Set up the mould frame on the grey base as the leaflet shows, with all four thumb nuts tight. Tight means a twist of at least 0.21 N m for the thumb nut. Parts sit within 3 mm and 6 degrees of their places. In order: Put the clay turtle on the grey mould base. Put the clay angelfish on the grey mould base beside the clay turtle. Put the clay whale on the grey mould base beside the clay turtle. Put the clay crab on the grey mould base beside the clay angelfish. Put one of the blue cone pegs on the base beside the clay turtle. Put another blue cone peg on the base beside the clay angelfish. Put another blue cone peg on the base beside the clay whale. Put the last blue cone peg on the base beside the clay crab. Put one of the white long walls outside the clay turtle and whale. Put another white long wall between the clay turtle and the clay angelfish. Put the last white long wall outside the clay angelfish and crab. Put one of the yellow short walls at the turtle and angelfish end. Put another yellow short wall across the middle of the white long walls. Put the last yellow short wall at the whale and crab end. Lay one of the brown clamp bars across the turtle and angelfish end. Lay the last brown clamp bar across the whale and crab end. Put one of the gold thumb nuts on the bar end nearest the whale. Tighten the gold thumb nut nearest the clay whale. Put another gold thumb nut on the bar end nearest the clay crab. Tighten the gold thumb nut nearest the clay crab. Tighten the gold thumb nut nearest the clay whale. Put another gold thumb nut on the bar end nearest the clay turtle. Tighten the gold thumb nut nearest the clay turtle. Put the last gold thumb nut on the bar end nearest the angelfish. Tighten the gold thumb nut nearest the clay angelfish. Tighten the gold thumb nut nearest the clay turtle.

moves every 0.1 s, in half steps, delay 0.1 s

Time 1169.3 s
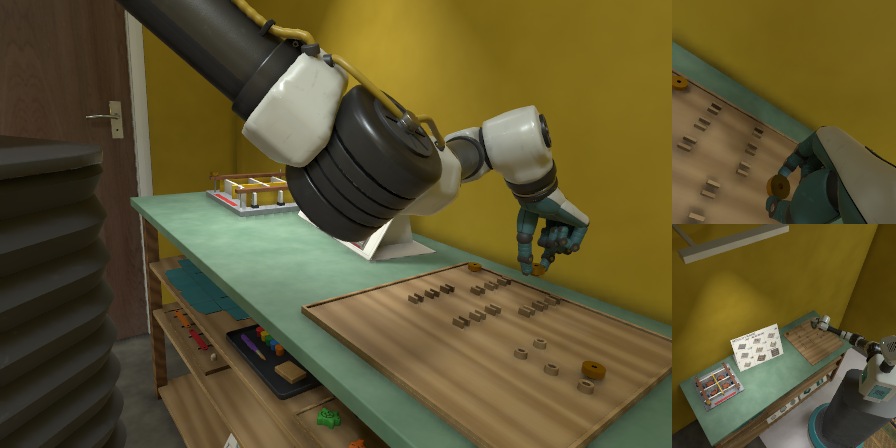C516 R576562416501600500587499550012t516527624i515564625m507545562r490542557l478541552e504519337

R393498542500480500500
R393502542500480500500
R393500542500478500500
R395500539500478502500
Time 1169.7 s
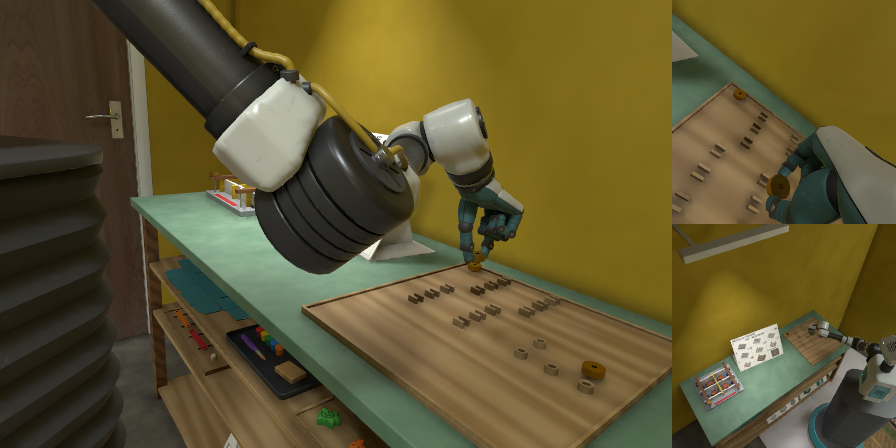C516 R555562425501600500579499561012t516527624i515564625m507545562r490542556l478542551e496527337

R397500539498480502500
R397502539498480502500
R407500537500482500500
R426498528500486500500
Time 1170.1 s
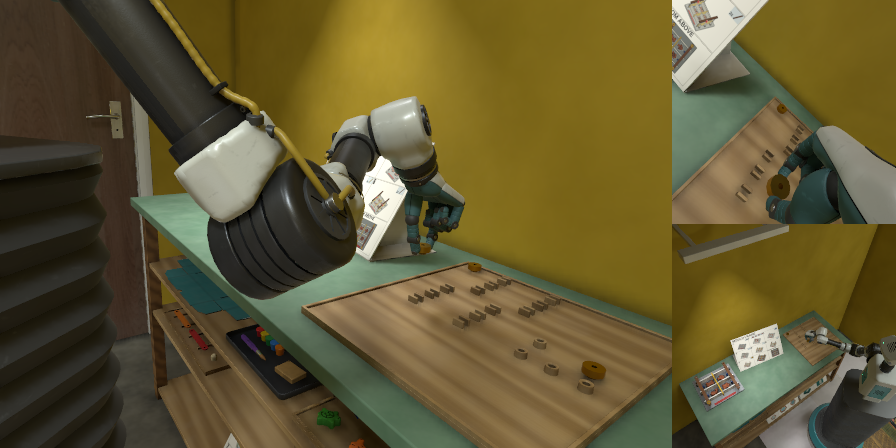C516 R535562433500600500570500572012t516527624i515564625m507545562r490542556l478542551e485535343

R452498518500490500500
R477500506
hold
hold
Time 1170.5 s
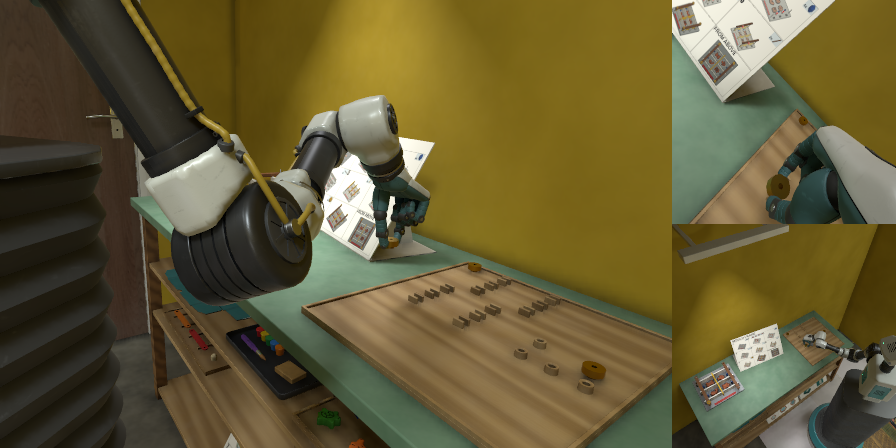C516 R526562436500600500565500576012t516527624i515564625m507545562r490542556l478542551e480537346

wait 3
R500502498
R500502500
R500502500
hold
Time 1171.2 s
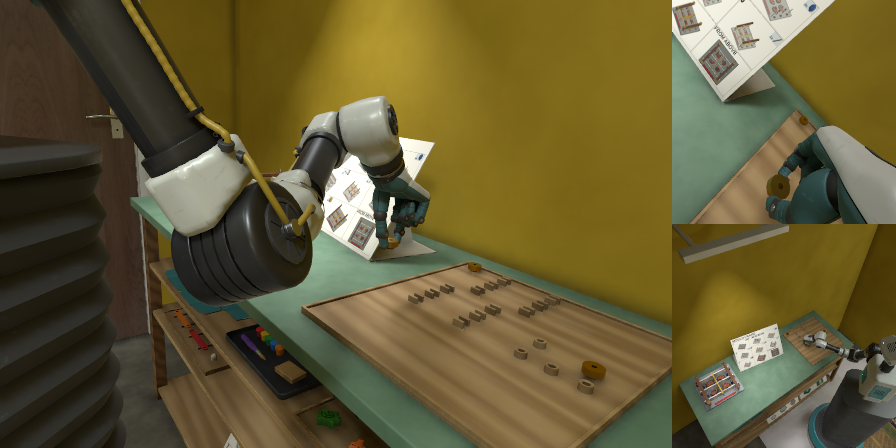C516 R527562436500600500565500576012t516527624i515564625m507545562r490542556l478542551e480537346

hold
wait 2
B503502501
B506504502
B510506503
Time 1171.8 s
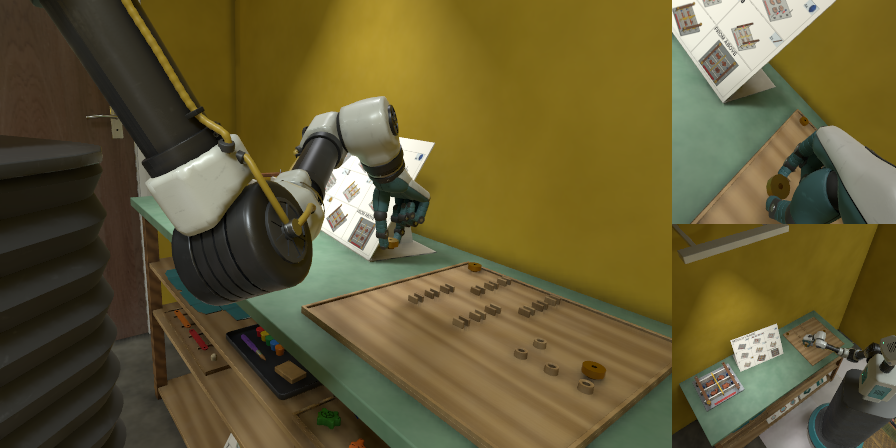C516 R526562438500600500565500576012t516527624i515564625m507545562r490542556l478542551e480537347

B513508505
B517511506
B521513507
B524515508
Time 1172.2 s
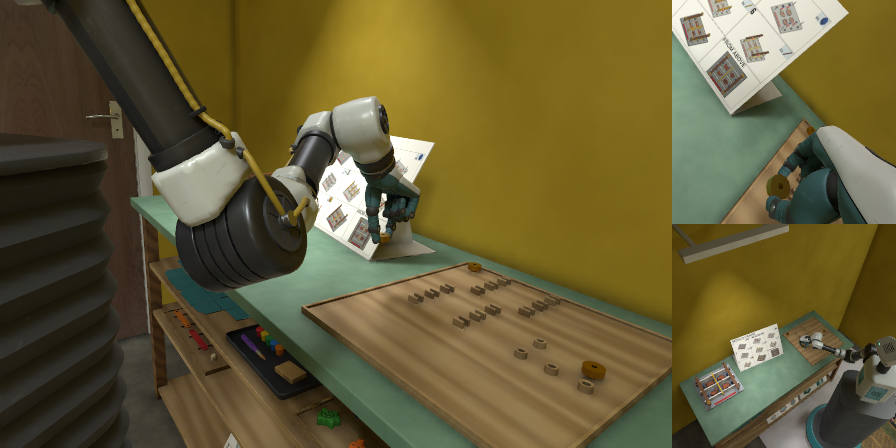C516 R522562449500600500564500577012t516527624i515564625m507545562r490542556l478542551e478537356

B527517509
B529519510
B532521511
B535523512
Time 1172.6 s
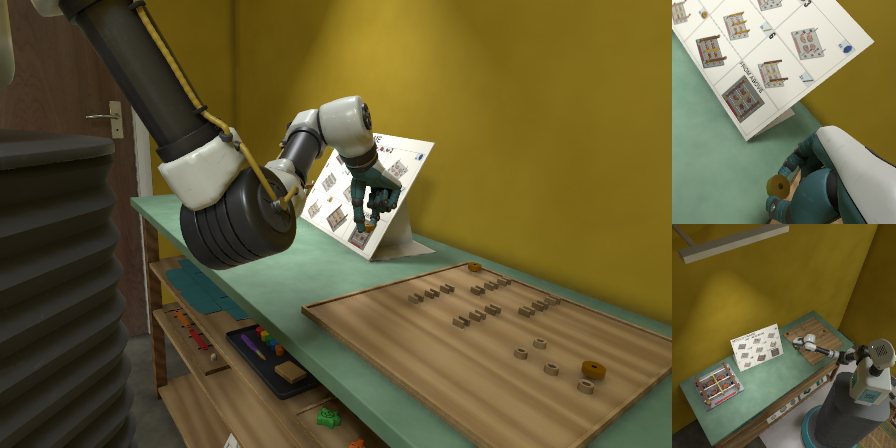C516 R515562466500600500561500579012t516527624i515564625m507545562r490542556l478542551e473537373

B538525513
B541525514
B544527516
B545528516
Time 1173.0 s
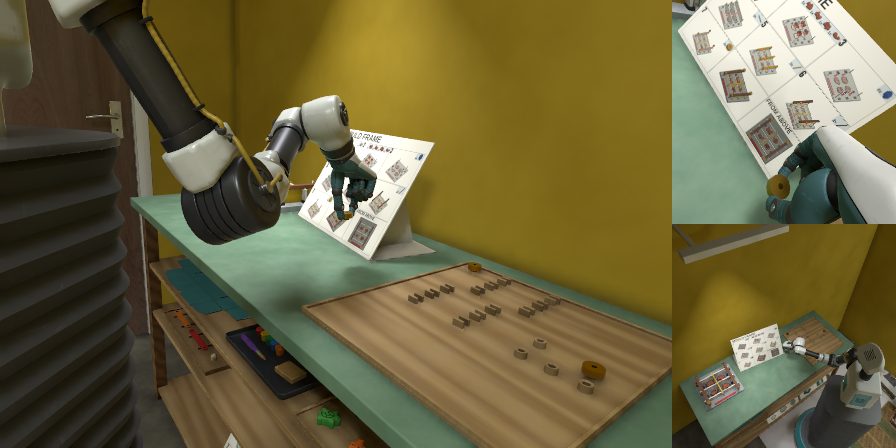C516 R504562491500600500558500582012t516527624i515564625m507545562r490542556l478542551e467537395

B547530516
B549531517
B550533518
B552533518
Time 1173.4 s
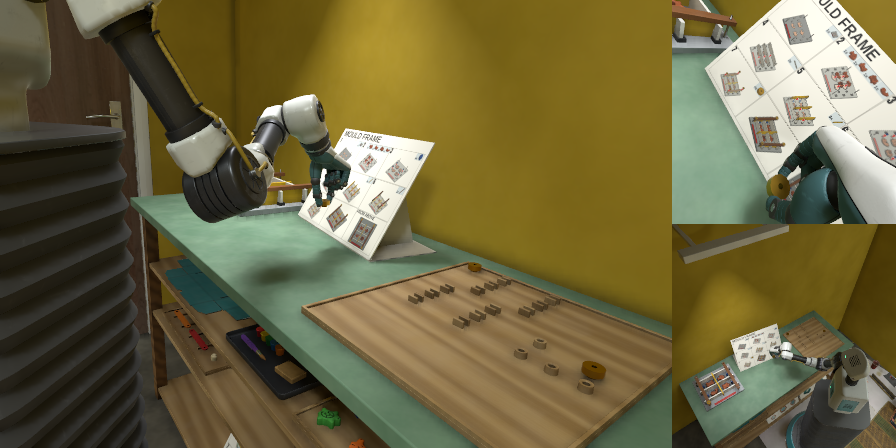C516 R492562516500600500554500584012t516527624i515564625m507545562r490543556l478542551e458537421

B553534518
B555535519
B555536519
B556536519
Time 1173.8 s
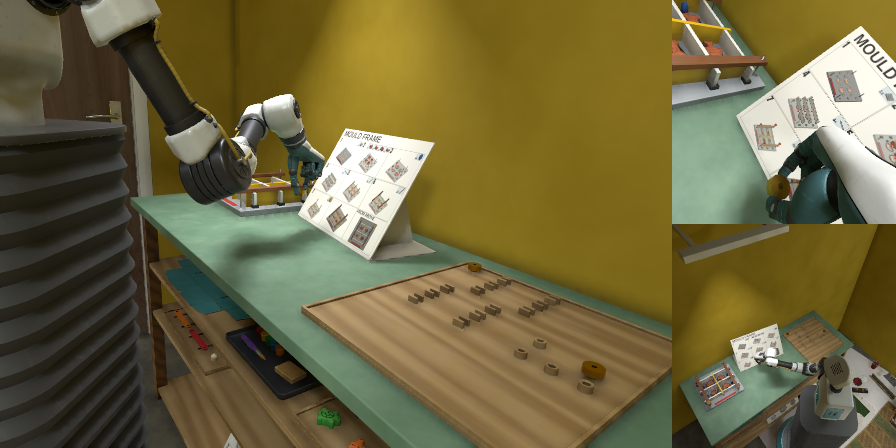C516 R475562546500600500550500587012t516527624i515564625m507545562r490542556l478542551e446537450

B556536520
B556536520
B556536520
Rt500520494i503481494l500500499 B555536519
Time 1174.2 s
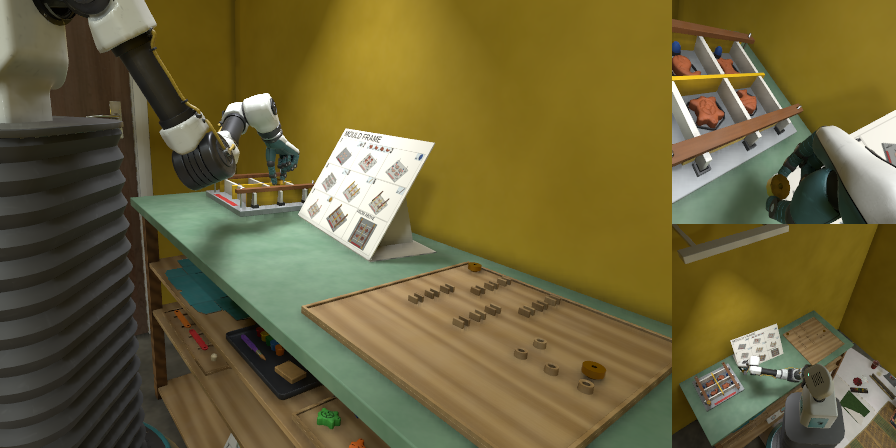C516 R455562577501600499545500589012t516527624i515564625m507545562r490543556l478542551e433537479

B556536519
B554534519
B553533519
B552533518
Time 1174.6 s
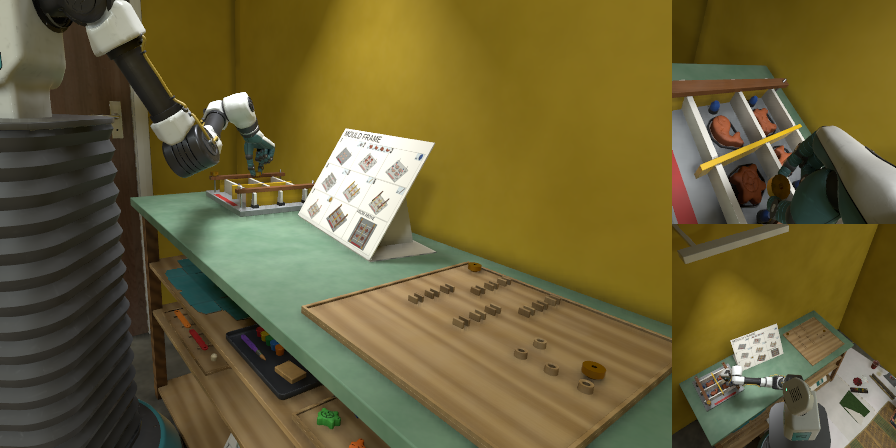C516 R435562605500600500540500592012t514528624i515564625m507545562r490543556l478542551e420537505

B551533517
B549532517
B548531517
B546529516
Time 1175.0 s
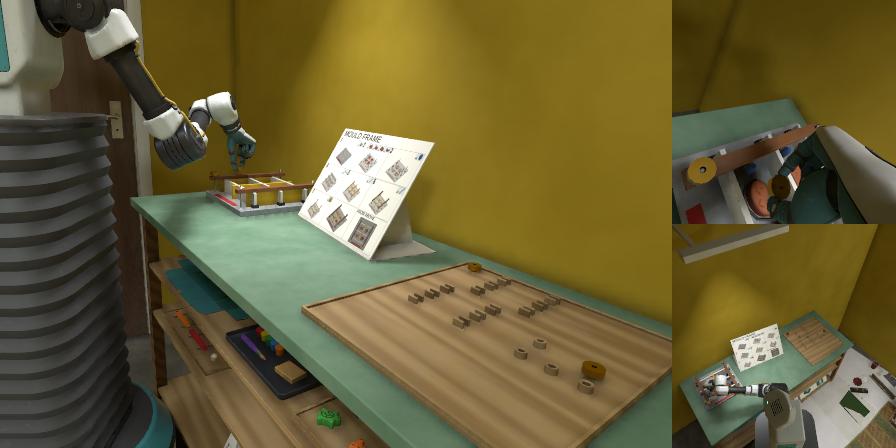C516 R413563634500600499535500594012t514528624i515564625m507545562r490543556l478541551e404537529

B544527515
B541526514
R492490489502500500500 B538525513
B536523513
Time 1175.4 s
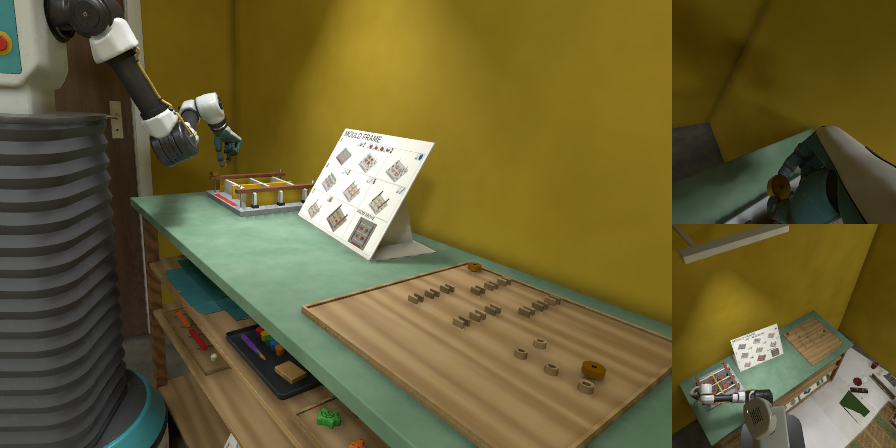C516 R396562652500600500531500595012t514528624i515564625m507545562r490543556l478541551e391537548

B534522512
B531520511
B527517509
B524515508
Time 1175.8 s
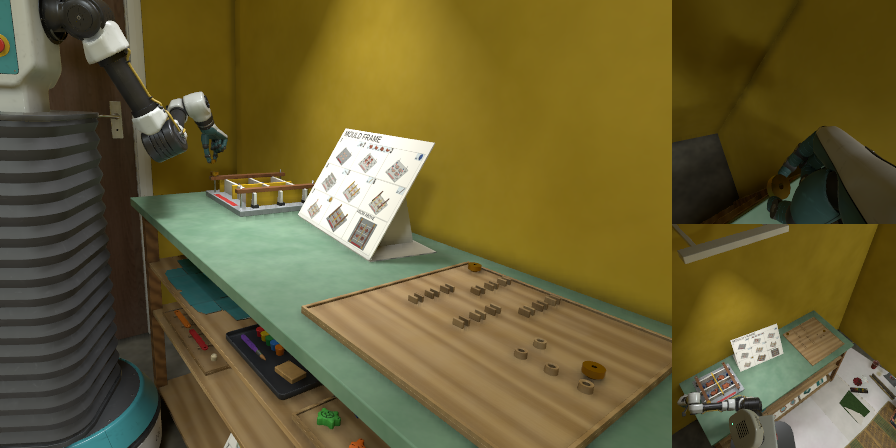C516 R383562667500600500528500596012t514528624i515564625m507545562r490543556l478541551e380537562

Rt502520494 B521513507
B518511506
B514509505
B510507504
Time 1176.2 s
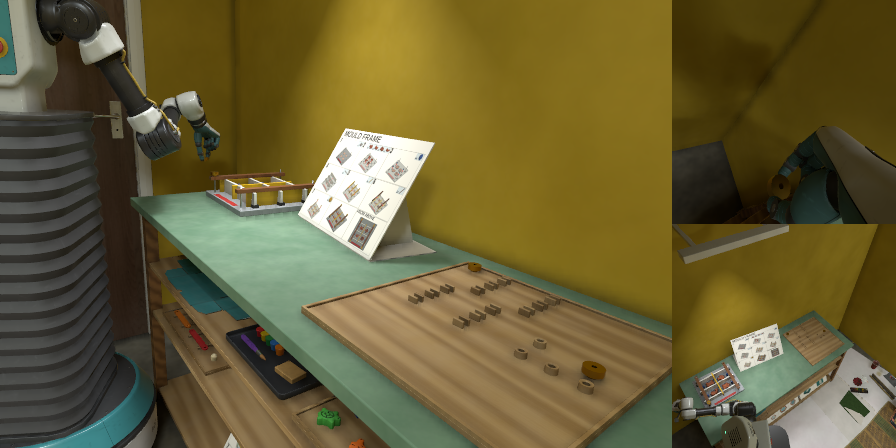C516 R376562673500600500527500596012t514528624i515564625m507545562r490543556l478541551e373537571

B507504503
B504502502
hold
hold
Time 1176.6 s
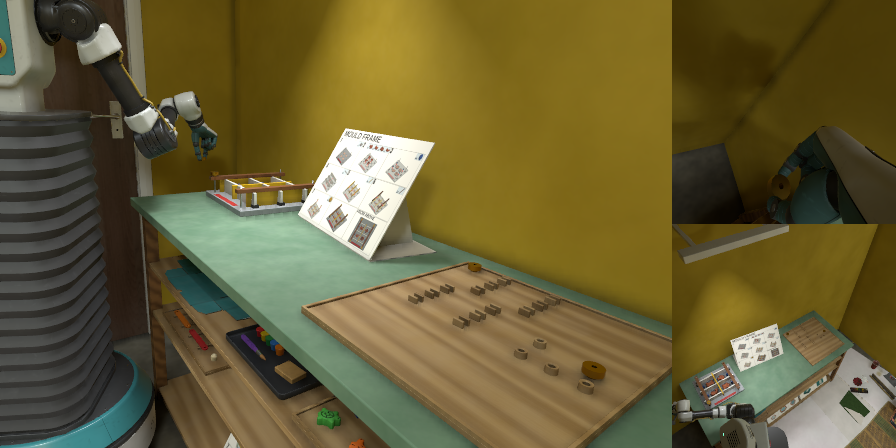C516 R374563676500600500526500597012t514528624i515564625m507545562r490543556l478541551e371537575

hold
hold
hold
R502496500t503520494
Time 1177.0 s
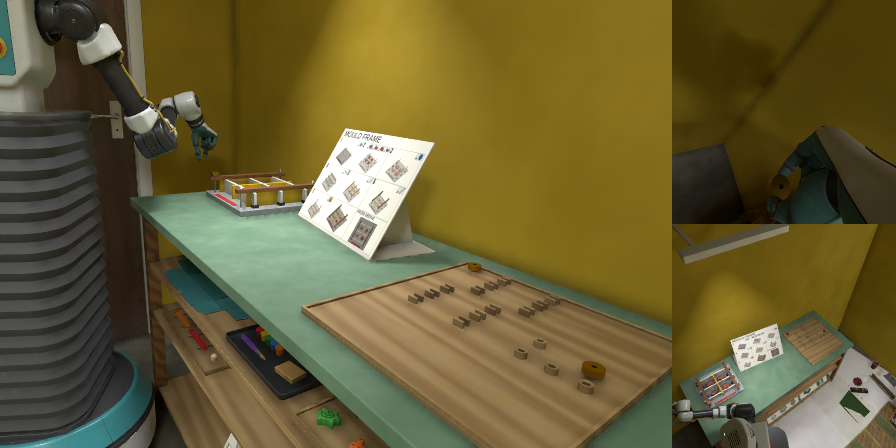C516 R374562675500600500526500597012t514528624i515564625m507545562r490543556l478541551e370537575

R528496496500494500500
R561496488500488500500
R594496483500484500500
R610496480500480500500
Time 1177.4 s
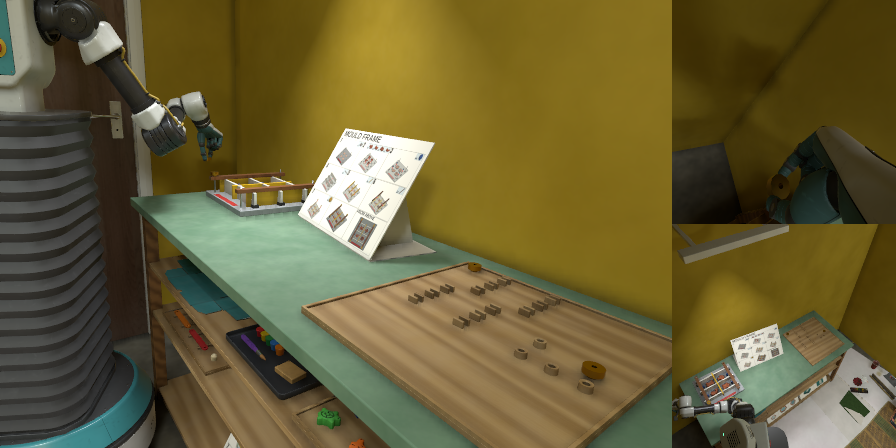C516 R388563673500600500518500598011t516528624i515564625m507545562r490543556l478541551e384531571

R618496481500478500500
R618494481500478500500
R617494483500480500500
R617494483502480500500
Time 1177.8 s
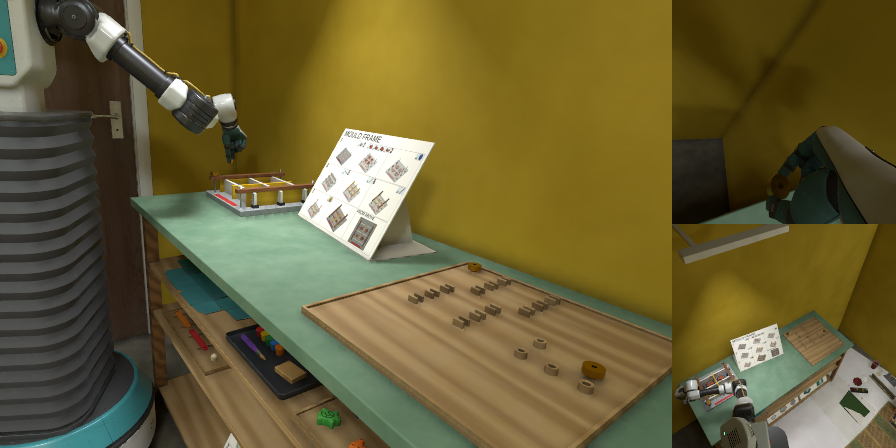C516 R409563670500600499505501600011t516528624i515564625m507545562r490543556l478541551e406512566

R619494483502478500500
R620494480502478500500
R620494480500480500500
R614494481500480500500
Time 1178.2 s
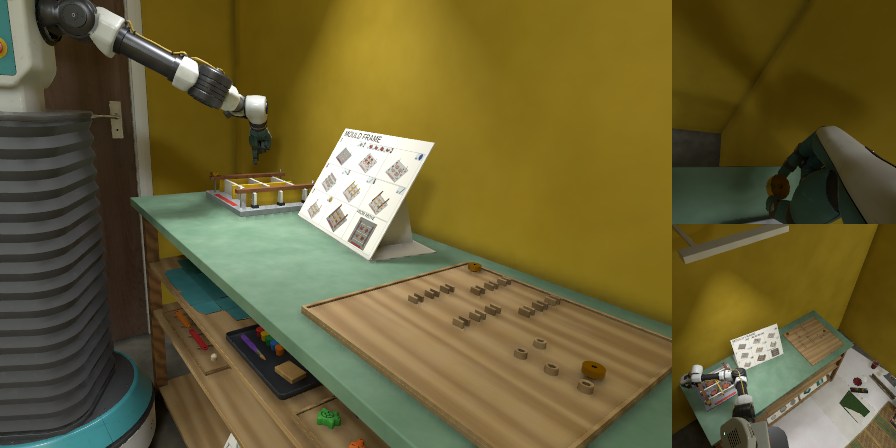C516 R433562667500600500490500600011t516528624i515564625m507545562r490543556l478541551e413498568

R593494485500482500500
R565496489500486500500
R531498493500492498500
R507496495
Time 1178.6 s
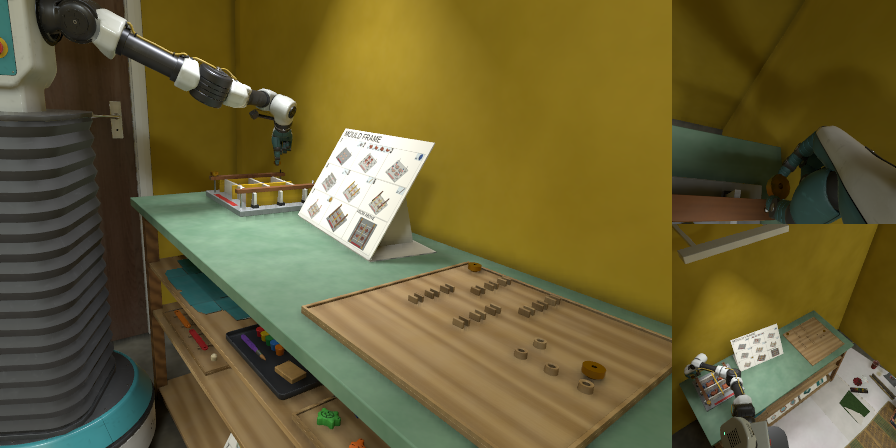C516 R448562665499600500481500598011t516528624i515564625m507545562r490543556l478541551e410499577

hold
R497494496
hold
hold
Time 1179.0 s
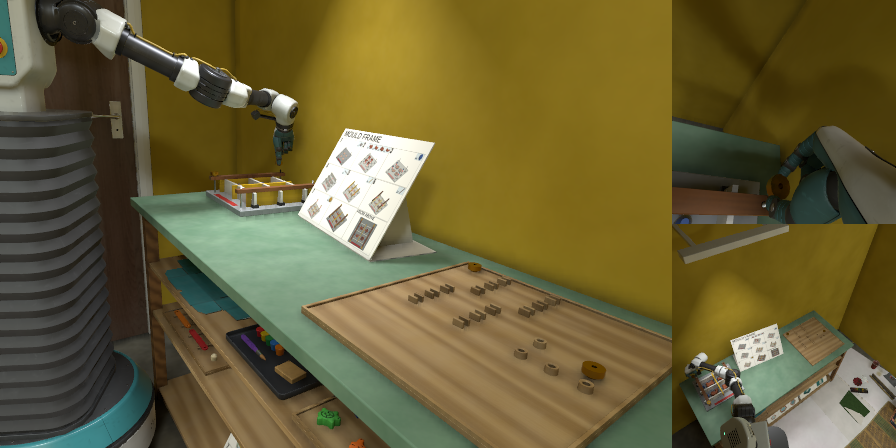C516 R449562665500600500481500598011t516528624i515564625m507545562r490543556l478541551e410499577

R502502489
R507510481
R509514478
R503514483
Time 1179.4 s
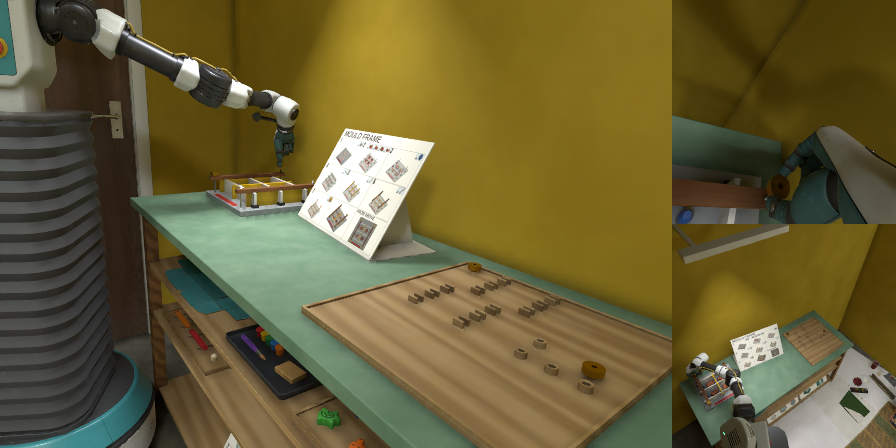C516 R450564663500600500481500598011t516528624i515564625m507545562r490543556l478541551e410499576

R498514490
R495512497498500500500
R496506499
hold
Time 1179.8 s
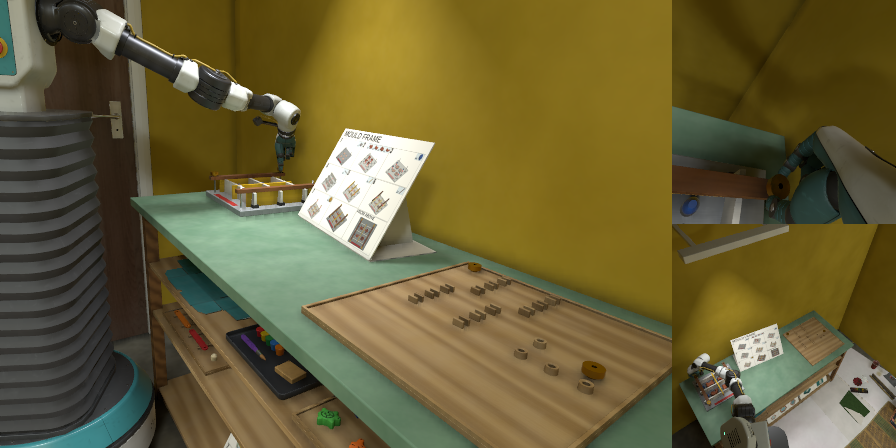C516 R451567662500600500481500598012t516527624i515564625m507545562r490543556l478541551e409500578

hold
R497498496500520500500t501524492i504477491
R497498496500540500500t502530489i505472488
R497498496500554500500t502531488i505471487
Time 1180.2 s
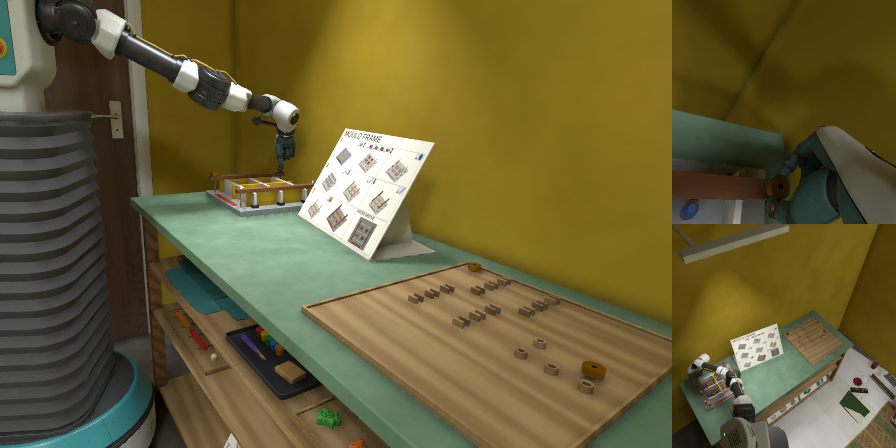C516 R451567662500600499493501600011t515528624i516564625m507545562r490543556l478541551e411500573

R495498497500558500500i505471487
R495500497500560500500t504530488
R495500497500562500500
R496498499500566500500t507530488
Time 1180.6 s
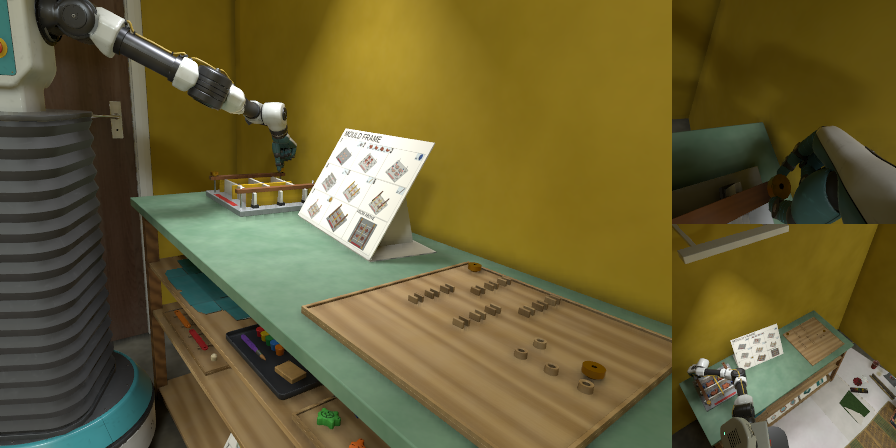C516 R451567662499600500532501595011t513528624i516564625m507545562r490543556l478541551e412501566

R496498499500572500500
R496498499500578498500
R495500497500592498500
R496500499500606500500
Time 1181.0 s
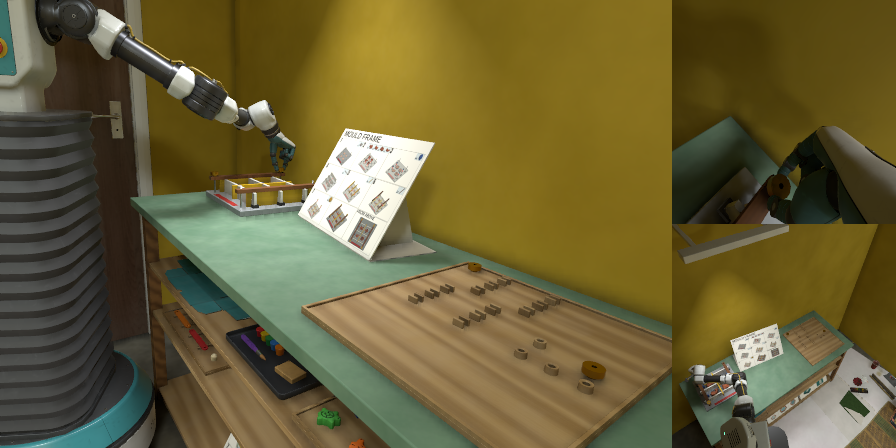C516 R451567662500600500576500565011t515528624i516564625m507545562r490543556l478541551e406510568

R498500498500616500500
R496500499500618500500
R494500499498600498500
R494498499498574498500
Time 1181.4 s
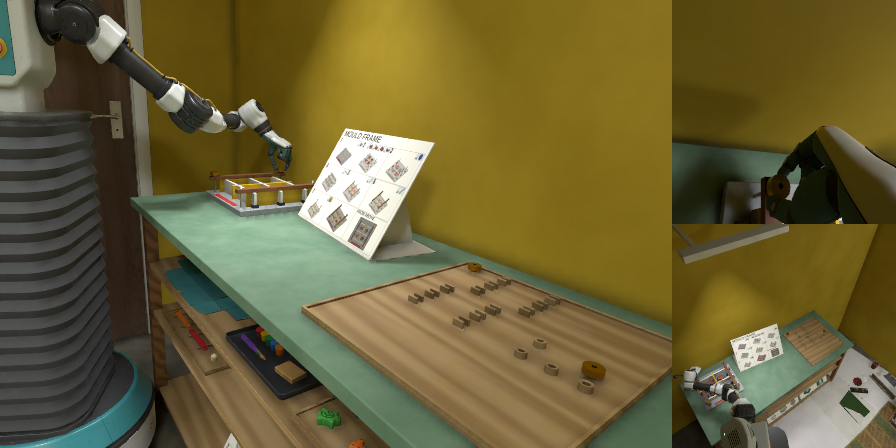C516 R451567662499600501600501496011t515528624i516564625m507545562r490543556l478541551e390518588

R496498499498558498500
R495498497500552500500
R496498499500550500500
R494498499500534500500
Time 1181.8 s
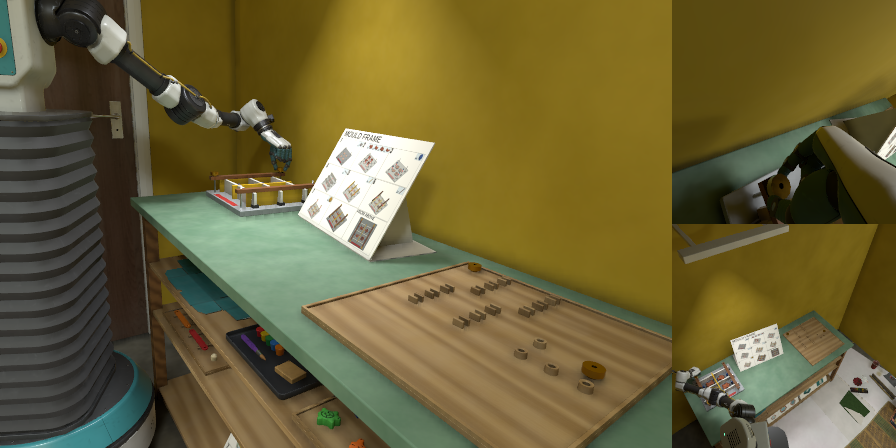C516 R451567662500600500590500456011t514528624i516564625m507545562r490543556l478541551e382510604

hold
R493498497500504500500
hold
Rt506529489
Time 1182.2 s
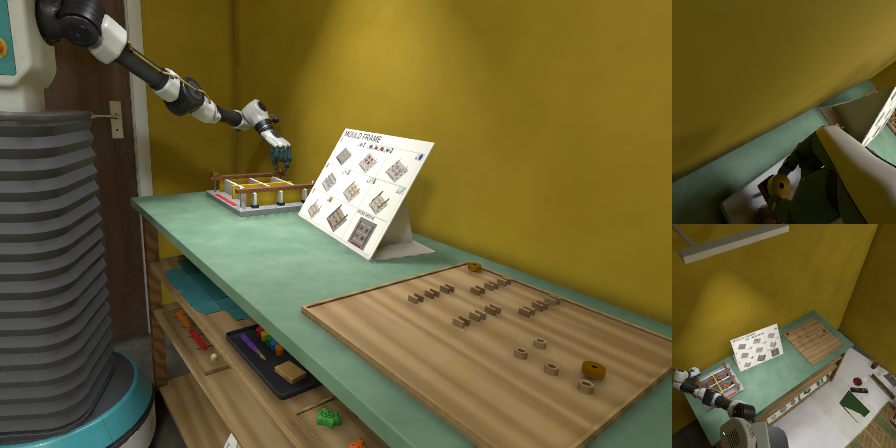C516 R451567662500600500588500453010t515529624i516564625m507545562r490543556l478541551e381507608

R494498499500498500500t503518495i502482494
R494498499500494500500t500503499i500497499
R496500499502488500500t499498500i500502500
R495498497502476500500t499496500i501503500
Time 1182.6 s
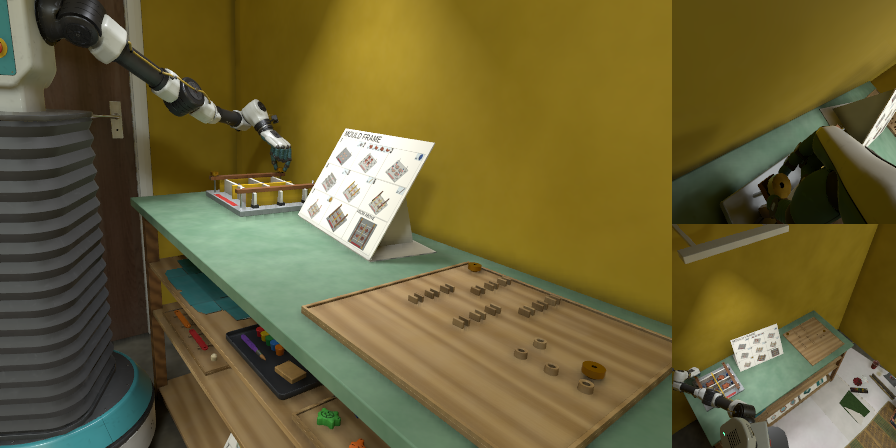C516 R451568662500600500590500457012t515528624i515567625m507545562r490543556l478541551e381509606

R497498496500460500500t500493500i501504500m500500502r500499502l500499501
R497496496500440500500i500504500m500499506r501497503
R499494496500426500500t500497501i500503500m500498507r500498506l500499504
R497494494500412500500i499501500m500499507l501499503
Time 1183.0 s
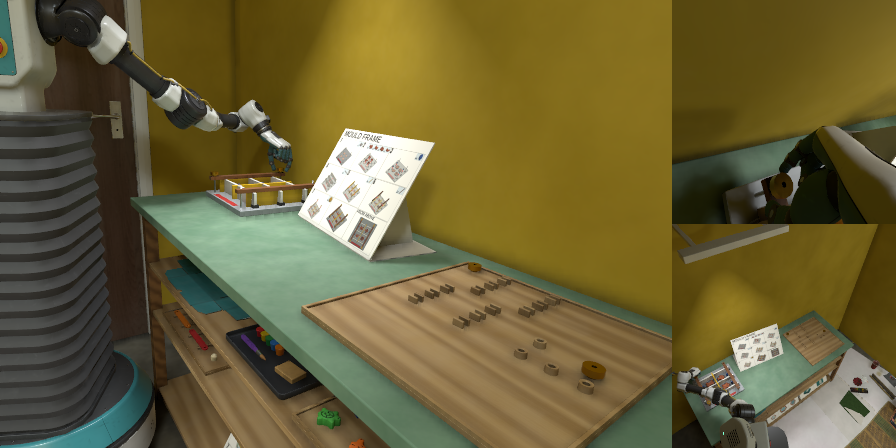C516 R450568662500600499600500500021t515521624i515572626m507543569r490540560l477540553e389518590

R497494496500404502500m499500506r500500503l501499506
R498496498502396502500t500501500i500499500r500500502
R498494498502394502500r500500502l501500504
R498494498502402502500r500500502
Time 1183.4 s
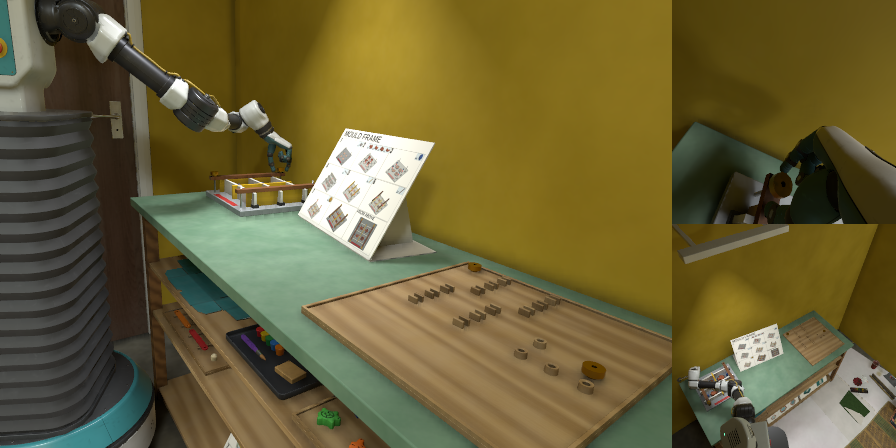C516 R450568662500600499576500565020t515522625i515572626m506543573r490540564l479539559e404513570

R500492500502412502500m500500501r500500502
R500494500502422500500r500500502
R500494500502428500500
R500494498500436500500
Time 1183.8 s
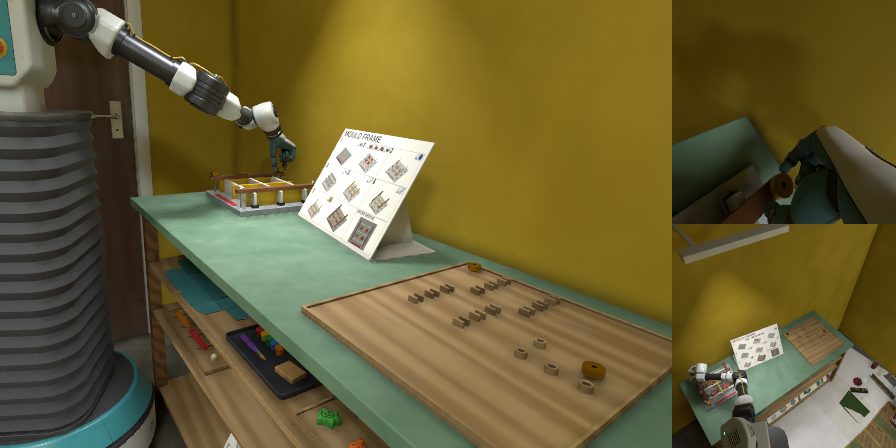C516 R450568662500600499538501592020t515522625i515572626m506543574r490540566l479539559e412502565

R500494500500440500500
R500494498500442500500
R498496498500446502500
R498494498500452500500
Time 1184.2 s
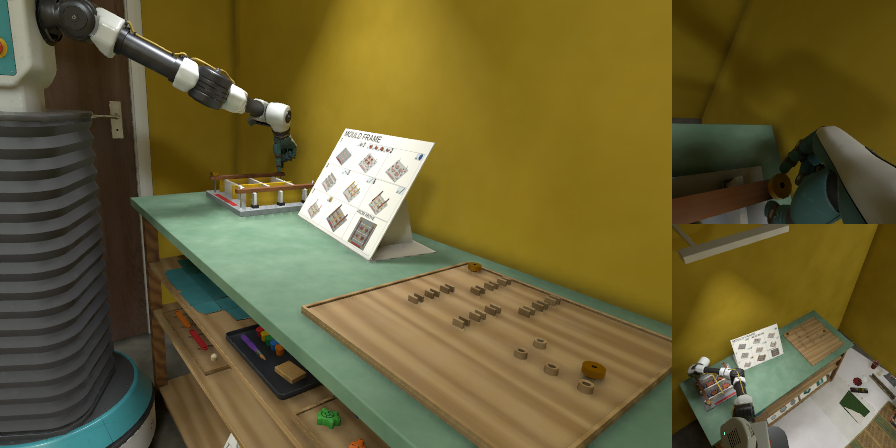C516 R451568662500600499500501600020t515522625i515572626m506543574r490540566l479539559e411500571

R496494499500452500500
R495494497500456500500
R491496497500470500500
R493496497
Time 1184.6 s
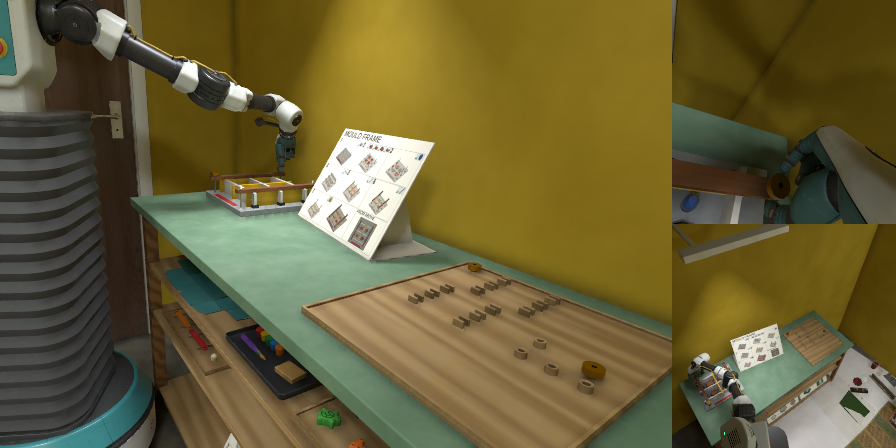C516 R450568662499600500471500596020t515522625i515572626m506543574r490540566l479539559e407500583

hold
hold
hold
hold
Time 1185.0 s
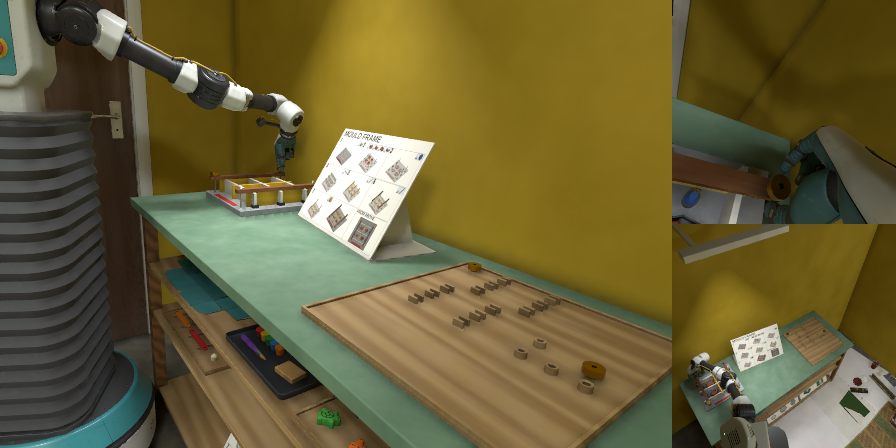C516 R451568662500600499471501596020t515522625i515572626m506543574r490540566l479539559e406500584

hold
R493492497
R491490495
hold
hold
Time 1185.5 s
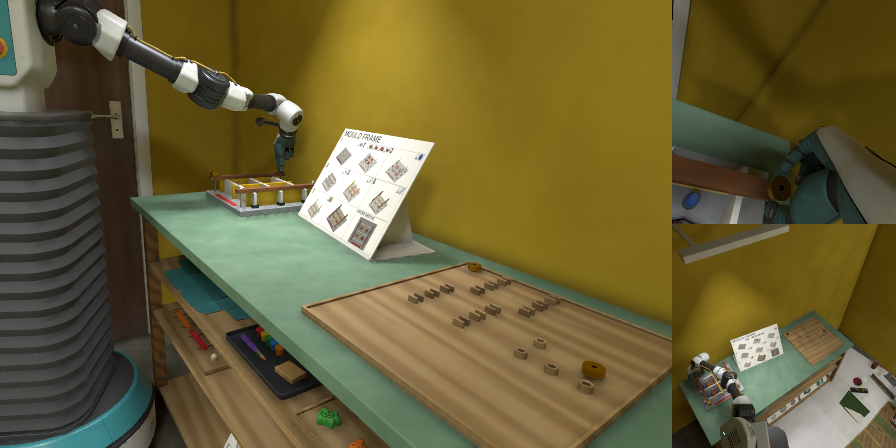C516 R450567662500600499471501596020t515522625i515572626m506543574r490540566l479539559e407500582

hold
R495494497502502500500t500503500i499497500
R497494496502504500500t500506500i499495500
R499494496500504500500i500494500
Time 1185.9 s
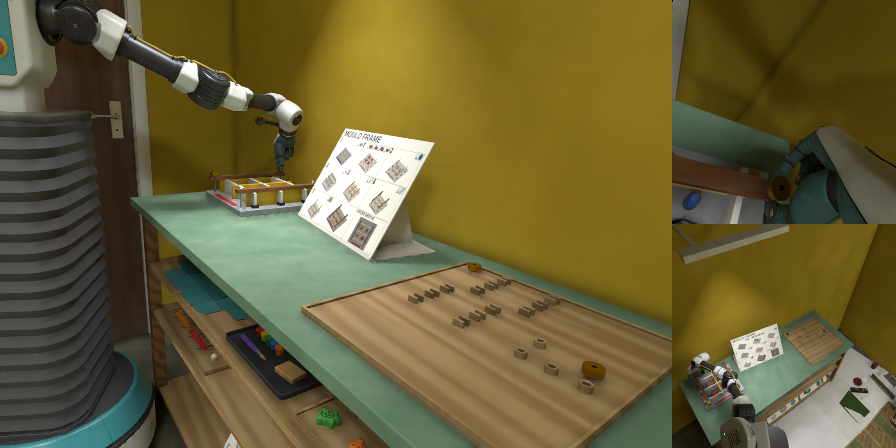C516 R450567662500600500472500596016t515525625i515570626m506543574r490540566l479539559e408500581

R497494496500506500500t500505500i500494500
R495494497500516500500t500500499i501494500
R497496496500526500500t500502499i500498499
R497496496500540500500t501513496i502487496m500501499r500500499l500500499
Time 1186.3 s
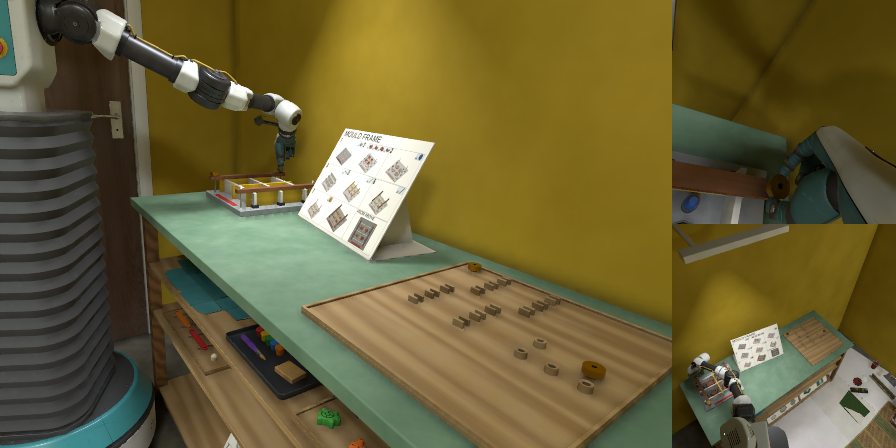C516 R451567662500600500482500598013t515526624i515566626m506543574r490540566l479539559e409500576

R497496494500552500500t503525492i504477491m500500497r500500497l500500497
R495494495500558500500t504532488i505470487
R495494497500560500500m500500497r500500497
R496494499500560500500i504469487m500500497r500500497l501501498
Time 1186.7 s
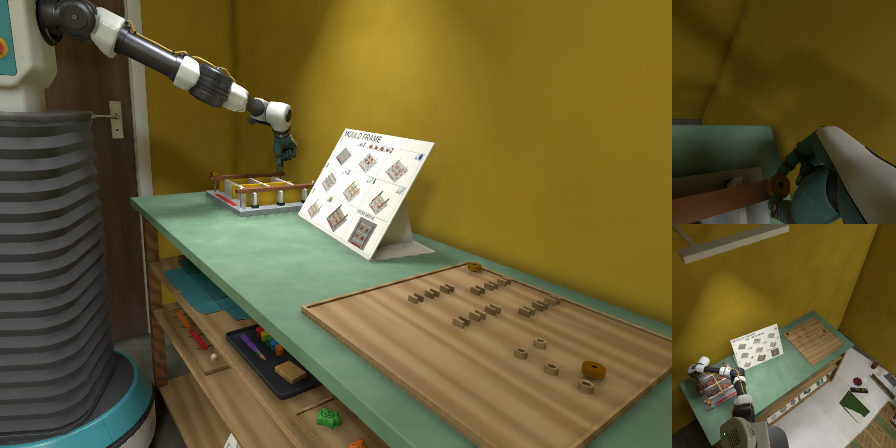C516 R451567662499600499519501598009t513530624i517565625m506543571r490540563l478540557e413499567

R496494499502562500500t506529489m500500497l501501498
R496494499502564498500t507529489m500500497r500500497l501501498
R495496497500574498500t507530488m500500497l500500498
R497496496498588500500m500500497r500501497l500500498
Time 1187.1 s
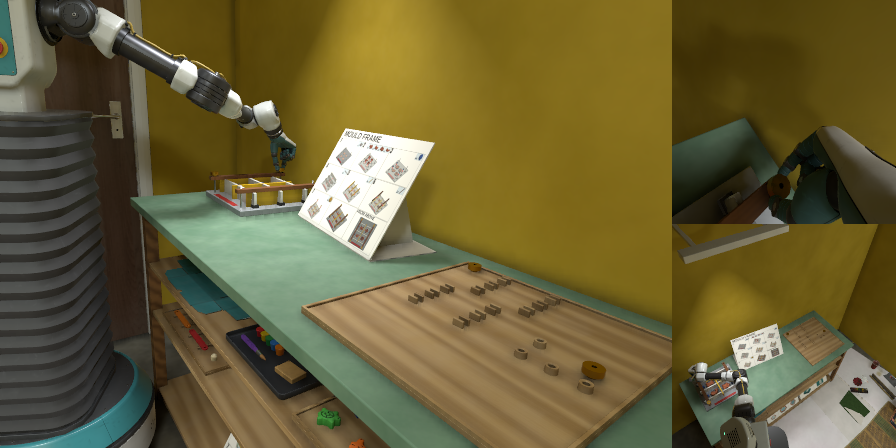C516 R450567662500600500559500581009t514530624i515565626m506544567r490540559l479541554e410505565

R498496498500598500500
R498496498500606500500t505529489m500500497r500501498l500501498
R496496499498610500500
R498496498498608500500
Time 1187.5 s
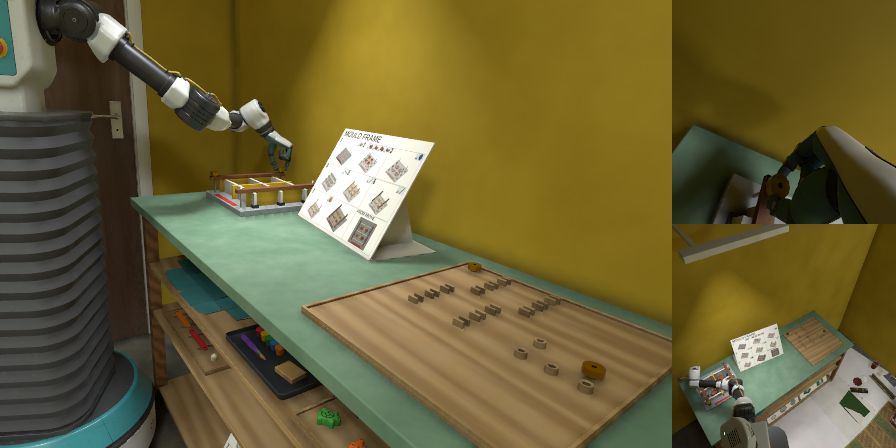C516 R451567662499600501597500523010t516529624i515564626m506544564r490541557l478541552e397517578

R496496499498592498500t504530488m500502499r500502499
R495496497498572498500
R495496497498558500500
R495496497498554500500
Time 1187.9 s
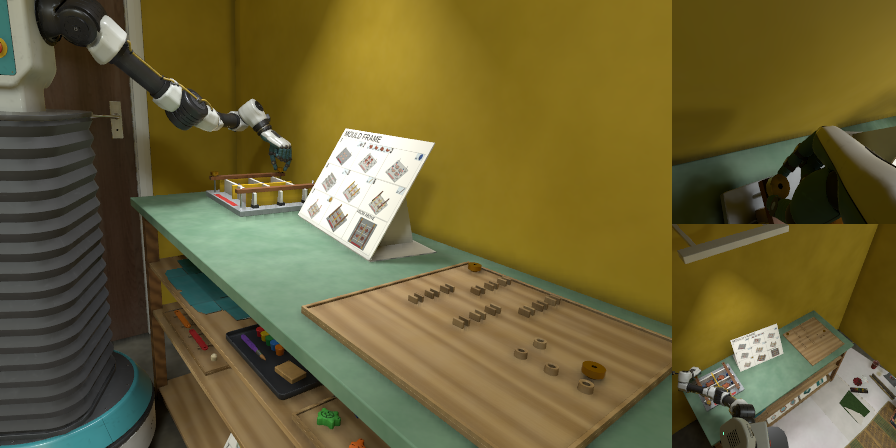C516 R451567662500600501596500470011t515529624i515564625m506545562r490543556l478541551e385515598

R493496497498540500500
R493496497498522500500
hold
hold
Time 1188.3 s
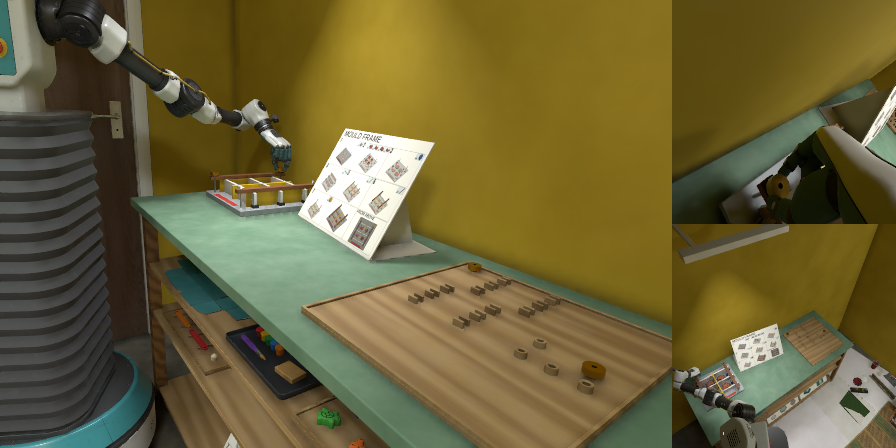C516 R451567662500600500588500453011t515529624i515564626m506545562r490543556l478541551e381508607

R495496497500498500500t504529489i505472488
R495496497500496500500t502514496i502486496
R493496497500490500500t500499500i501500500
R495496497500478500500t500497500i500502500
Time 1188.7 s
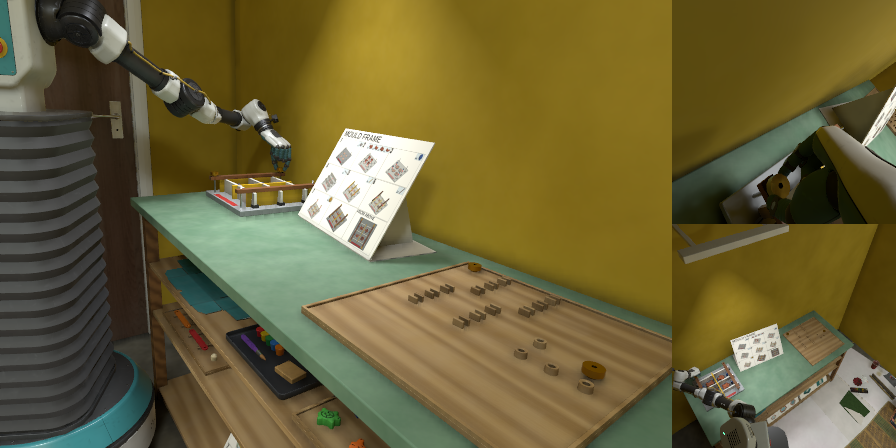C516 R451567662500600500590500456012t516529624i515566626m506545562r490543556l478541551e381509606

R497496496500464500500t500495500i500503500
R499496496500444500500t500493500i500505499m500499503r500499502l500499501
R499494496500428500500t500495500m500498507r500499504l501497503
R499494496500414502500t500498500m500498507r500497505l500498505
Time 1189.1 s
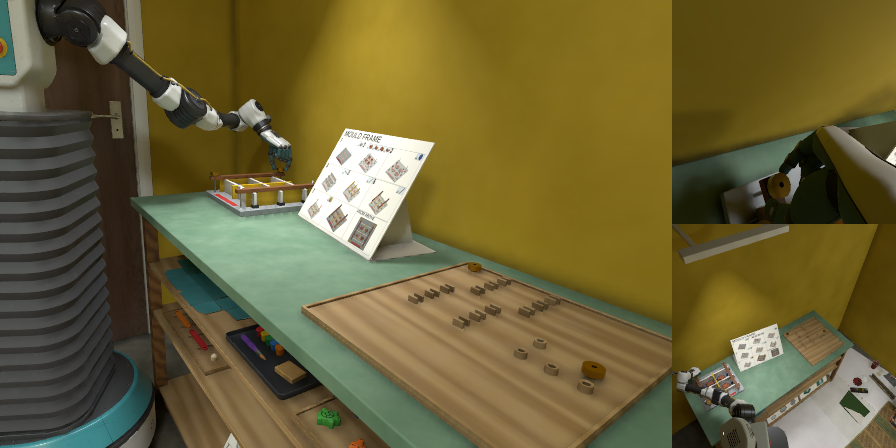C516 R450567662500600499600500496021t515522624i515572625m506544567r490542559l479539553e388517591

R499494496502400502500i500500501m500499507r500499506
R497494496502388502500i500499500m500500505l500500502
R497494496500384500500m500500502r500501503l501500502
R498494498500390500500m500501502r500500502
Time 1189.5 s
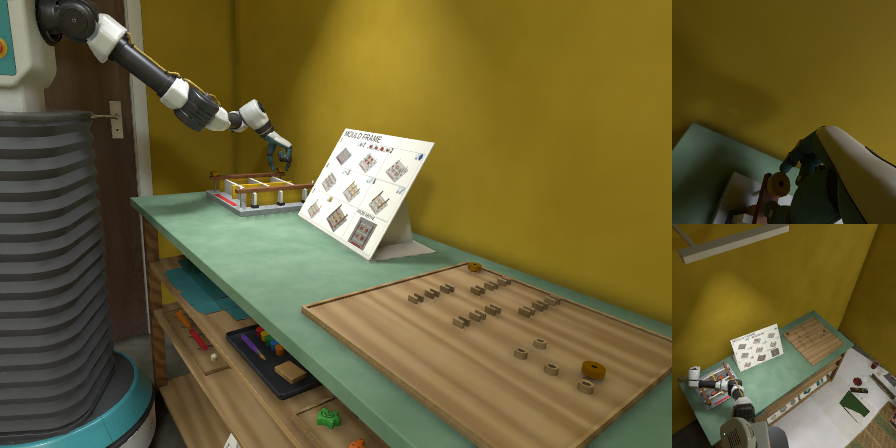C516 R450567661500600499581501558020t515522624i515572625m506543573r490541564l479539557e405512569

R498494500502408502500l500500502
R498492502502426502500r500499501l500500502
R502492500502434502500
R502494500502438500500
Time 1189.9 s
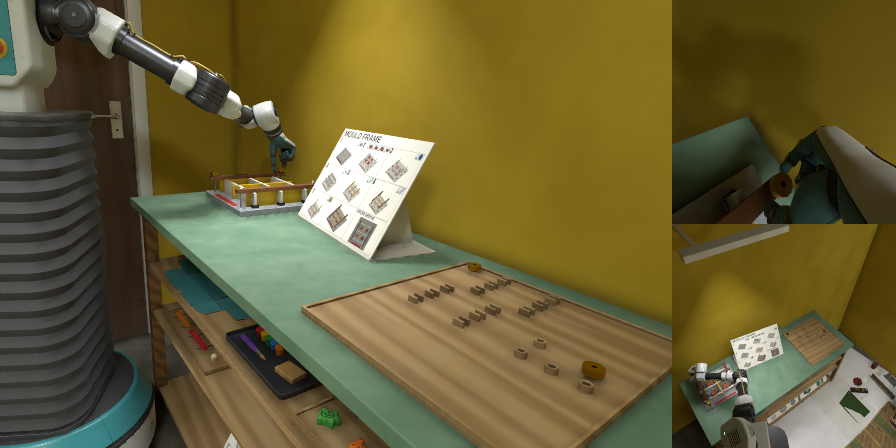C516 R450567661500600499532501595020t515522624i515572625m506544574r491540566l479539559e412501565

R502494498502440500500
R500494498500442500500
R500494498500440500500
R494496499500450500500
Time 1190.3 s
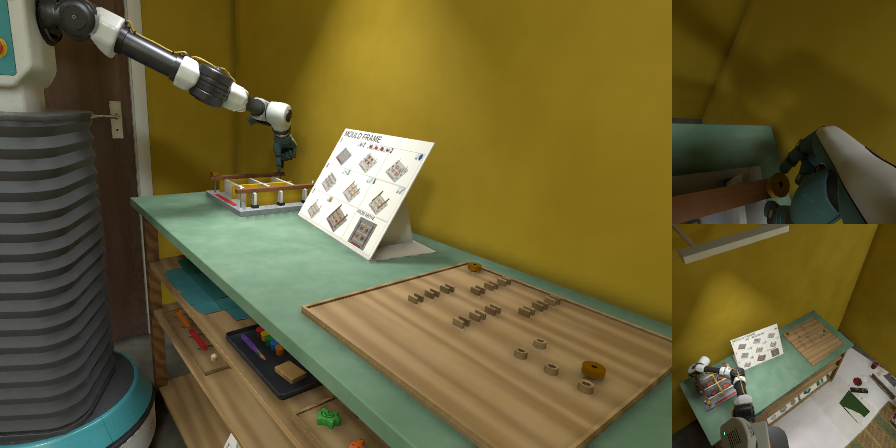C516 R451567661500600500492500600020t515522624i515572625m506544574r491540566l479539559e412499571

R492496499500470500500
R496494499500490500500
R497494496
hold
